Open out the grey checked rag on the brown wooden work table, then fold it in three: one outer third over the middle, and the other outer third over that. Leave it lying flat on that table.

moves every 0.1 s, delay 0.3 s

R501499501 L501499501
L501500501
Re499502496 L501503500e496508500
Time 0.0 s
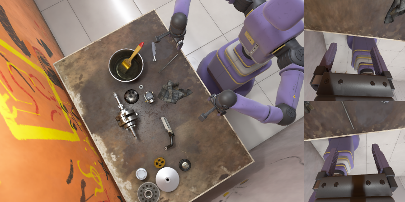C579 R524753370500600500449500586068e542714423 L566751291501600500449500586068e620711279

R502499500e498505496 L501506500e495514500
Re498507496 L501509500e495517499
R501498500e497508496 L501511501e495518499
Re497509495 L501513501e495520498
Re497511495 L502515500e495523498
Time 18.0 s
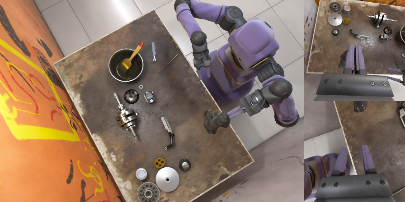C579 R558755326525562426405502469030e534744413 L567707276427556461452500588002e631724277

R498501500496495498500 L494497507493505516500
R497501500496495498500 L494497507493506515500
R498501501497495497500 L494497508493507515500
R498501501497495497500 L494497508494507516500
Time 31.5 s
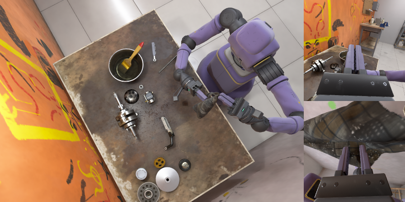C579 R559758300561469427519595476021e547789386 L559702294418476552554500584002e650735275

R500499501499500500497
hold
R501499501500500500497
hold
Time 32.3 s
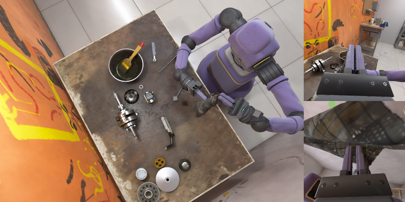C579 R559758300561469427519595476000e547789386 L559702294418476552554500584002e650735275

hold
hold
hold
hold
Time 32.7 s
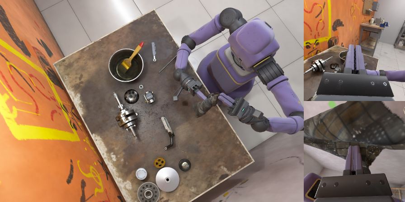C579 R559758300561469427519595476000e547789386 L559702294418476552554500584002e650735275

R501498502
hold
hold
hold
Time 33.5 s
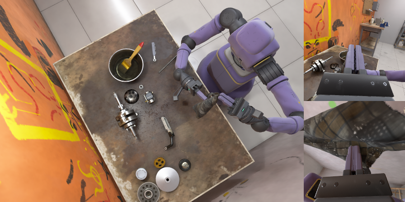C579 R559758300561469427519595476000e547789386 L559702294418476552554500584002e650735275

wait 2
R497499505500500500506
R494499510500500500508
R494499511
R495500510500500500517
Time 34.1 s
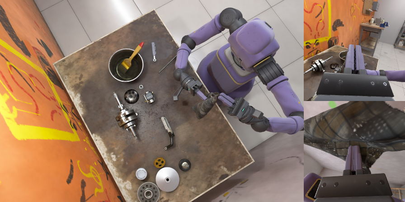C579 R559758301561469427519595476000e547789386 L559702294418476552554500584002e650735275

R496500509
R497499509500501500519
R497500509500502500500
R498500508500502500519
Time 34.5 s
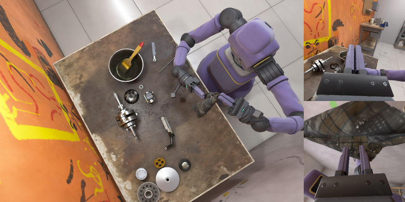C579 R556758305560469427519595476023e546789390 L559702294418476552554500584002e650735275

R498500508
R499500508499501500500
hold
R500499502
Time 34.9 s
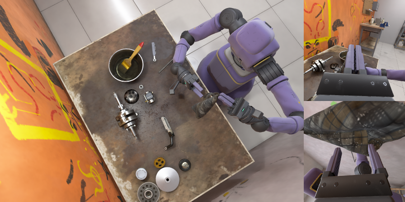C579 R554758308559469425519595476056e546790393 L559702294418476552554500584002e650735275

hold
hold
hold
hold
hold
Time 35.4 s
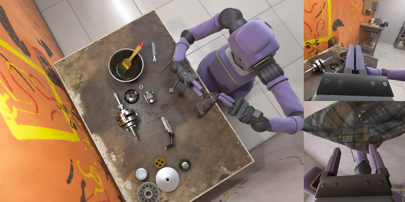C579 R554758309558469425519595475056e546790395 L559702294418476552554500584002e650735275

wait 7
R502498500499500499506
R502497499498500498512
R503497498498500498500
R504497497498500498500
R506497495
R507498493e500498492
R508499492e500498491
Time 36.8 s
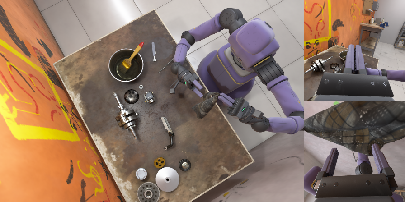C579 R555757308557466426521594473068e547791393 L559702294418476552554500584002e650735275

R508499491e502499490
R509499491e502499490
R509498492
R505496496
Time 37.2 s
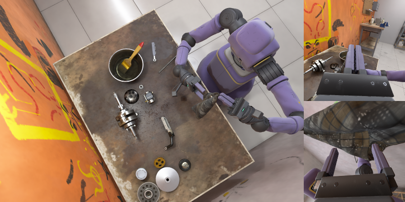C579 R557757305557465426522594472068e547791391 L559702294418476552554500584002e650735275

R502492500
R500490501
R500491501
R501491502
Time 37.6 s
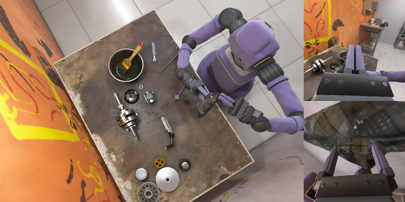C579 R560756301557465426522594472068e548791388 L559703294418476552554500584002e650735275

R501491502
R500494501
hold
hold
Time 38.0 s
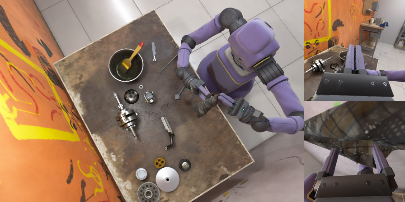C579 R560752301557465426522594472068e546788387 L559702294418476552554500584002e650735275

R501499502
hold
R501499502500500500497
hold
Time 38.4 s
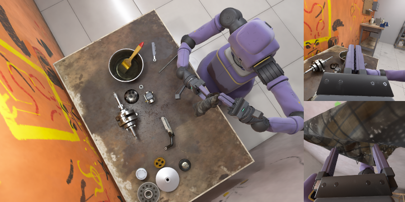C579 R560751301557465426522594472068e546788387 L559702294418476552554500584002e650735275

hold
R500499501499500500497
hold
R501499501500500500497
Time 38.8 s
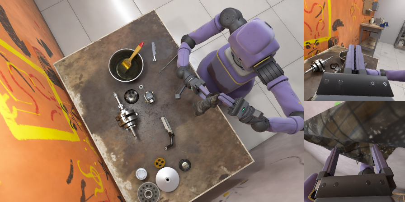C579 R560751301557465426522594472065e546788387 L559702294418476552554500584002e650735275

hold
R500499502500500500497
hold
hold
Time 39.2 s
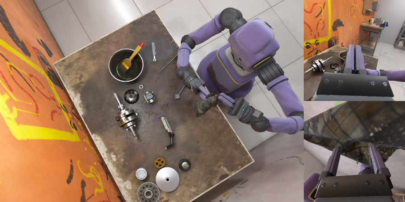C579 R560751301557464426522593472059e546788387 L559702294418476552554500584002e650735275

R501499501500500500497
R502501500
R503503499500500500497
R503505499
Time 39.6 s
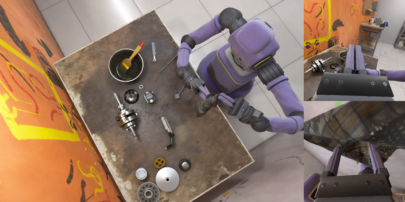C579 R560751301557464426522593472053e546788387 L559702294418476552554500584002e650735275

R503506499500500500497
R503506498
R503506499500500500497
R502506499
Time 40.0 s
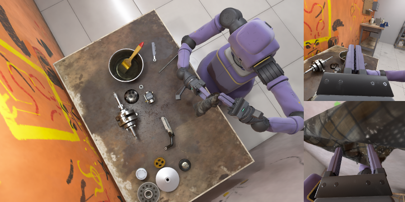C579 R561753300557464426522593472050e547789386 L559702294418476552554500584002e650735275

R502505499500500500497
R502503500
R501501501500500500497
hold
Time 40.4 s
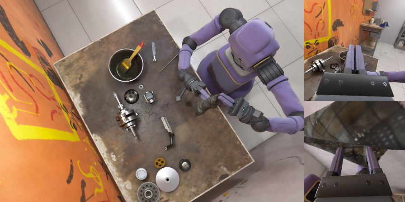C579 R562756299557464426522593472044e549791386 L559702294418476552554500584002e650735275

R500499502500500500497
hold
R500499501499500500497
hold
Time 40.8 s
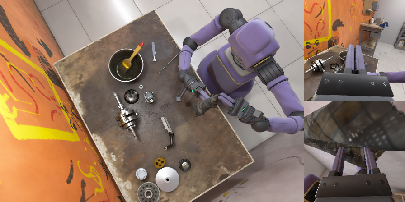C579 R562757299557464426522593472038e549791385 L559702294418476552554500584002e650735275

R501500501500500500497
hold
R501500501500500500497
hold
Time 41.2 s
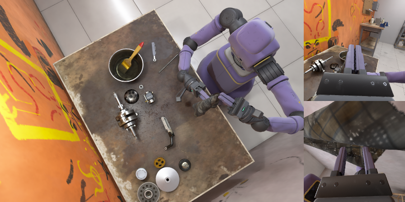C579 R562757299557464426522593472032e549791385 L559702294418476552554501584002e650735275

R501499501500500500497
hold
R501499501500500500497
hold
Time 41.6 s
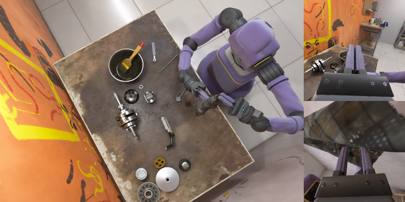C579 R562757299557464426522593472026e549791385 L559702294418476552554500584002e650735275

R501499502500500500497
hold
R500500501500500500497
hold
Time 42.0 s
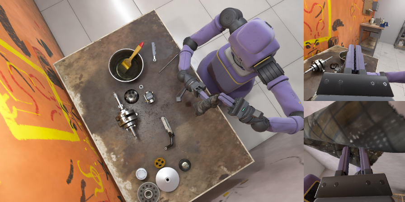C579 R562757299557464426522593472020e549791385 L559702294418476552554500584002e650735275

R501499501500500500497
hold
R501499502500500500497
hold
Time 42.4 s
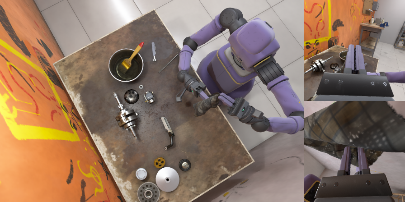C579 R562757299557464426522593472014e549791385 L559702294418476552554500584002e650735275

R500499502500500500497
hold
hold
hold
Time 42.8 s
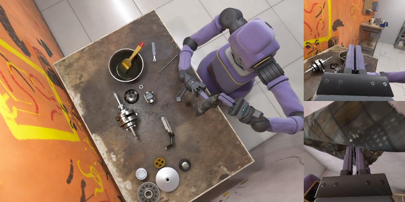C579 R562757299557464426522593472002e549791386 L559702294418476552553500584002e650735275

hold
hold
hold
hold
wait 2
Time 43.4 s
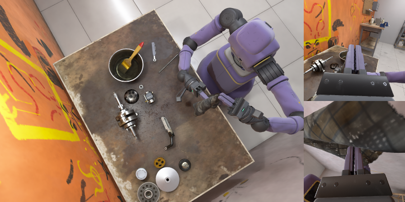C579 R562757299557464426522593472002e549791386 L559702294418476552554500584002e650735275

R494495515501501508500 L502497498501494503500
R487490528503502515500 L503495494503488506500
R486488533504503517500e477476531 L503494494503486508500
R486487532504503517500 L503496493503486508500
R488488527504502515500 L503498493503488506500
R491490522503502513500 L503498495502490505500
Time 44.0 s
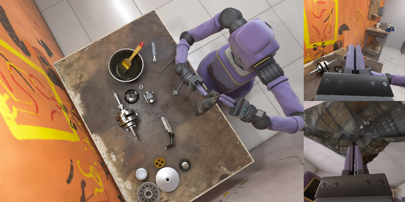C579 R558754306559475423508597475002e545788392 L559701292414469541543501590002e652737275

R493490520502501512500 L503498495502490504500
R495490519503501513500 L505500494502488500500
R497489517503502514500 L507502493501486496500
R500488514503502514500 L508503493500485493500
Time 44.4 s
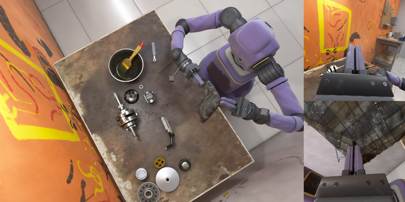C579 R553750317560493420486597481002e538778404 L560701289412460524526500596002e653742274

R502489512503502514500 L507505492500485491500
R504490510503502513500 L507507493500485490500
R504490509504502513500 L508507493500485490500
R504490509504502514500 L508507493500485491500
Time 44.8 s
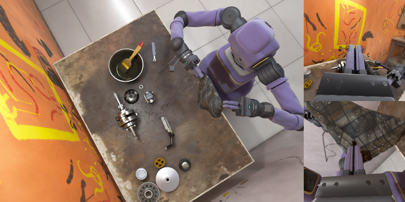C579 R552745324557510418465593487002e536770410 L562703286406467504505498600002e656745275

R504490508503502513500 L509508494501485491500
R505492507503502512500 L510510495503487489500e496498497
R506494506503502511500 L512511496504491486500
R506497505502501510500 L513512497506494485500
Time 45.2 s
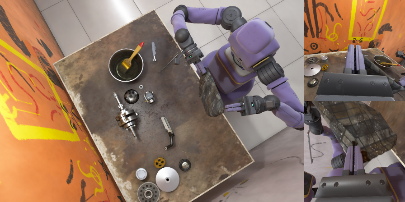C579 R554741327550526418446584494002e534761412 L565707282403481482482499598002e657744276

R507499505502501510500 L515513498507495485500
R507500504502501510500 L515514499507496484500
R507500503502501509500 L515514500507496484500
R507500503503502509500 L515514500507496484500
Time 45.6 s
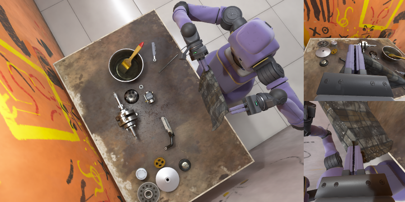C579 R556739329543537418433574499002e534755413 L571712280405503469469497595002e657744276

R507499503503502510500 L515514500507496483500
R507499503502501510500 L514514500507496483500
R507500503502501510500 L514515500507496484500e490495497
R507499502502501509500 L515515501507496484500e489497496
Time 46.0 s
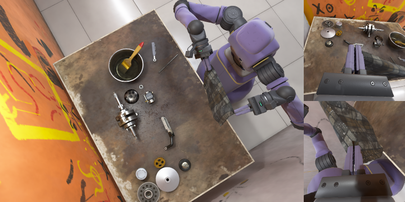C579 R559739330535546418423564503002e534751413 L578719280411530466463496593002e657742276

R508499501503501509500 L515515501507496484500
R508499502503502510500 L515515502507495484500
R507499502502502510500 L515515502506495484500
R508499501502501509500 L514515502507496483500
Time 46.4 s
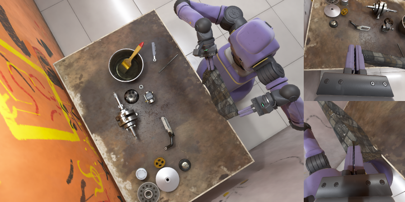C579 R562739331526553420415552507002e534746412 L584726280424555466457496590002e654740275

R508499501502501509500 L513514502507496484500
Re502492497 L508508501504497491500
L503502501
R500499501500500500500
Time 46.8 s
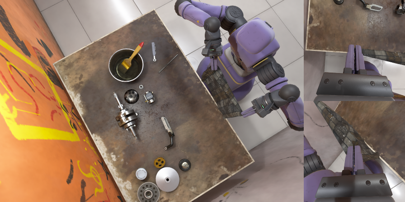C579 R566739331514560422408537512002e534739408 L591734280445577469450499586002e650738275

hold
hold
hold
hold
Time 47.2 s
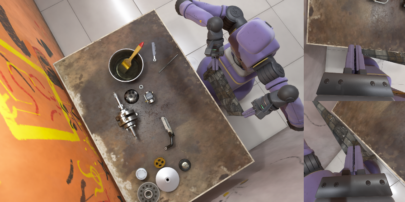C579 R566739331513561422407536512002e534738408 L592735280447579469449499586002e650737275

hold
hold
hold
hold
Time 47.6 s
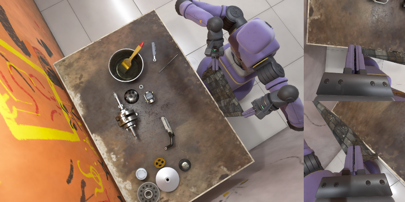C579 R566739331513561422407536512002e535738408 L592735280447579469449499586002e650737275

hold
hold
hold
hold
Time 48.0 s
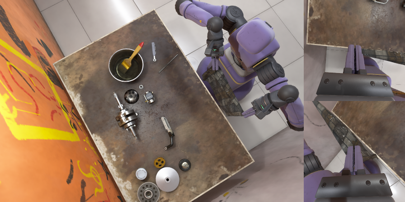C579 R566739331513561422407536512002e535738408 L592735280447579469449499586002e650737275

hold
hold
hold
hold
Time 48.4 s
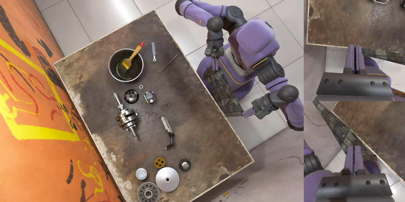C579 R566739331513561422407536512002e535738408 L592735280447579469449499586002e650737275

hold
hold
R506502505 L505502504499500499500
R511505508501500501500 L509505507
